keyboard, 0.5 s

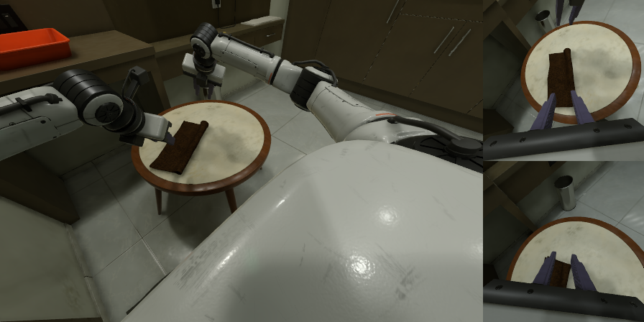R -153 334 662, -23 81 53, 95 31 -6, 38. L -234 335 384, -5 81 58, 98 16 -14, 38. Camera 978, 0 75 66, 100 0 0

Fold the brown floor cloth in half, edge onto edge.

esc
